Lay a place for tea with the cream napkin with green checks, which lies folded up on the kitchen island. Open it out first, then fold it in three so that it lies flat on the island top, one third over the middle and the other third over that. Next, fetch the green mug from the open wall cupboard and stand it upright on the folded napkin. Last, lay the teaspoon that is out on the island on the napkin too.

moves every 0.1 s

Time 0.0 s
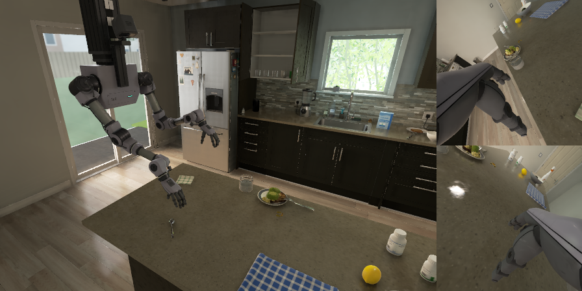C522 R442697527500600500585500447096t515488623i526605624m505606625r484606622l460602603e356622578 L484657640500600500415500553096t515512623i526395624m505394625r484394622l460398603e394631688

hold
hold
Lr501511501l500502501
Lr504542494l505524507
Lr505563467l511553495
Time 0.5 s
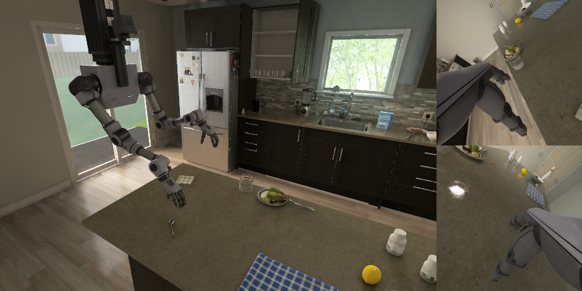C522 R442697527500600500585500447096t515488623i526605624m505606625r484606622l460602603e356622578 L484657640500600500415500553096t515512623i526395624m505394625r487425620l464414609e394631688

Lr503549448l512560467
Lr501521458l507537454
Lr500503480l501509467
Lr500501493l499498485
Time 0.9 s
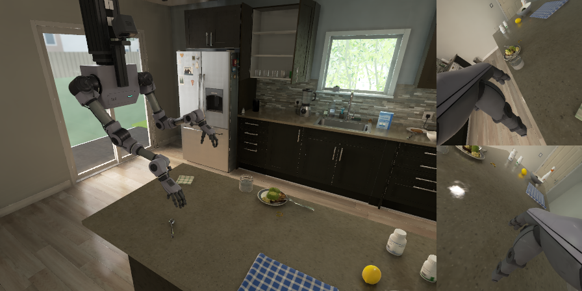C522 R442697527500600500585500447096t515488623i526605624m505606625r484606622l460602603e356622578 L484657640500600500415500553096t515512623i526395624m505394625r489460570l473463564e394631688

Lr500500495l500499494
hold
Rr501490501l500498501
Rr504458494l505476507
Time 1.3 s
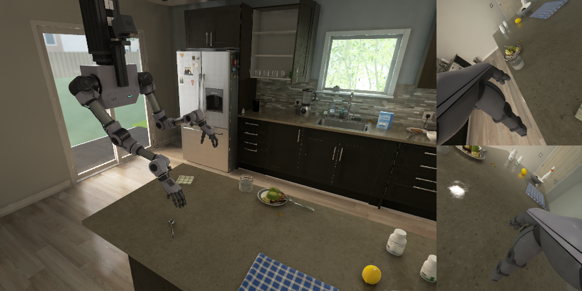C522 R442697527500600500585500447096t515488623i526605624m505606625r485599623l461600604e356622578 L484657640500600500415500553096t515512623i526395624m505394625r489460566l473463560e394631688

Rr505437467l511447495
Rr503450447l512440467
Rr501479458l507463454
Rr500497480l501491467
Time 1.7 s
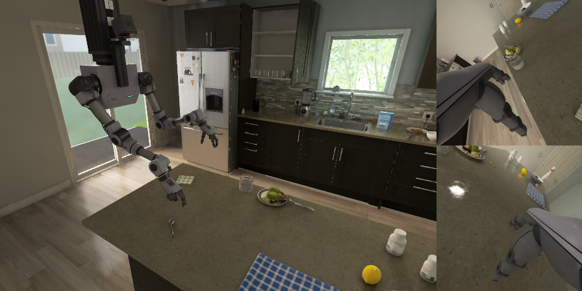C522 R442697527500600500585500447096t515488623i526605624m505606625r489540572l474536569e356622578 L484657640500600500415500553096t515512623i526395624m505394625r489460566l473463560e394631688

Rr500499494l499502485
Rr500500495l500501494
R495494497500498500500t500504501i500497501m500496500 L500501498500503500500t500497501i500503501m500504500
R487484492500495500500t500507501i499493501m500493500r500501498 L500503495500507500500t500493501i499507501m500507500
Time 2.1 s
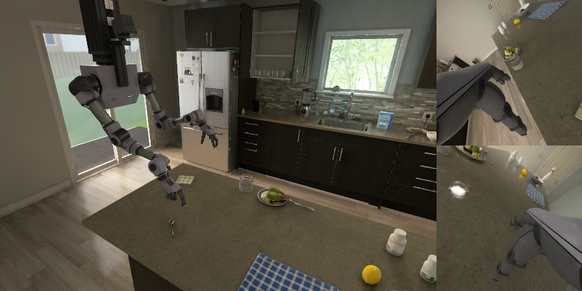C522 R440695526500600500586500448096t515490624i526604625m505604625r489540566l473537560e355622579 L484657640500600500417500556096t515511623i526396625m505396625r489460566l473463560e394631688

R478473487501491499500t500509501i499490501m500490500 L499505491500512500500t500490501i499510501m500510500
R471466484502488499500t500510500i499490500m500490500 L499507488500516500500t500494500i499510500m500510500
R468461482502486499500t500510500i499491500m500489500 L499508487500519500500t500495500i500503500m500505500
R467459481501485499500t500511500i499490500m500489500 L500508487500519500500t500499500i500499500m500501500
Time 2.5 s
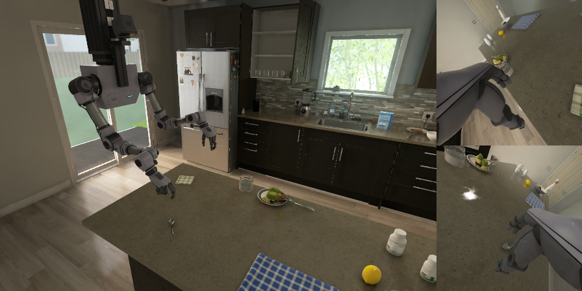C522 R428680519502600501593499465072t515503624i524590626m505590625r489540566l473537560e344628577 L483660635500600500433500574080t515501624i525406626m505406625r489460566l473463560e397630687

R467459481501485499500t500511500i499490500m500489500 L500507487500519500500t500491501i500503500m500504500r500500499l500500499
R467460482502485500500t500511500i499490500m500489500 L499507487500518500500t500497500i500501500m500502500r500499500
R467459481502485500500t500511500i499490500m500489500 L499508487500519500500t500498500i500499500m500501500
R468460481502486499500t500501500i500498500m500499500 L499508487499519500500t500492500i500503500m500504500r500500499l500500499
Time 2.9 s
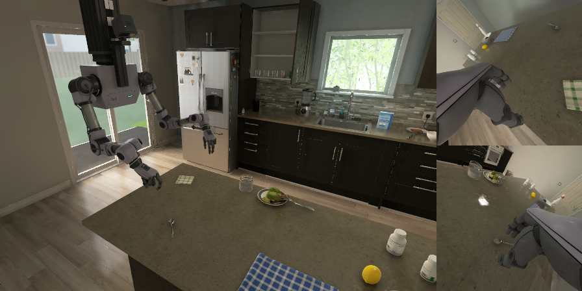C522 R414663511503600503599498486046t515516624i523577626m505577625r489540566l473537560e331631566 L483663629500600500457500590075t515497625i525406626m505408625r489459566l473463559e401629684

R471465483502488499500t500508499i500496499m500496499r500500499l500500499 L500506489500516500500t500501500i500502500m500499500r500501500l500500501
R478473487502491500500t500499500i500497500m500498500r500501500 L500504491500512500500m500499500l500500501
R486483492502494500500t500503500i500495500m500495500r500500501 L500503495500507500500r500500501
R494493496t500502500i500499500m500499500r500500501 L500501499500503500500
